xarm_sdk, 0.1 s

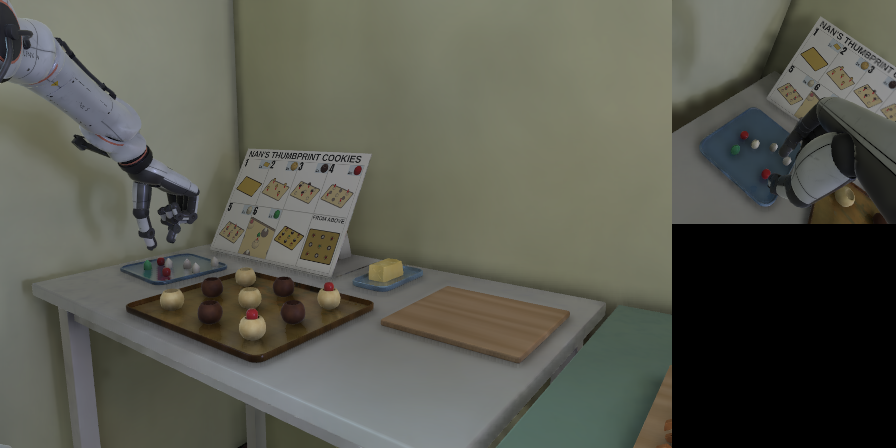R 635 390 95, 4 14 -99, 100 7 5, 16, tips 21 40 177, 21 93 178, 9 62 106, -14 57 94, -31 56 85. Base. Camera -85 -568 343, 81 56 -19, 57 -82 -1
arm.set_servo_cartesian([635.3, 389.9, 94.6, 176.9, -8.0, 94.6])
arm.set_gripper_position(99)
arm.move_thumb(21.1, 40.1, 176.6)
arm.move_index(21.4, 92.9, 177.9)
arm.move_middle(9.3, 61.7, 105.6)
arm.move_ring(-14.2, 57.2, 93.8)
arm.move_little(-30.5, 55.7, 84.5)
base.move(0.0, 0.0, 0.0)

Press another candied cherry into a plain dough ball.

arm.set_servo_cartesian([635.8, 390.7, 90.2, 178.3, -4.0, 101.5])
arm.set_gripper_position(100)
arm.move_thumb(20.9, 39.9, 176.6)
arm.move_index(21.1, 93.1, 177.8)
arm.move_middle(9.2, 61.7, 105.7)
arm.move_ring(-14.1, 57.5, 94.3)
arm.move_little(-30.2, 55.9, 84.5)
base.move(0.1, 0.2, 0.0)
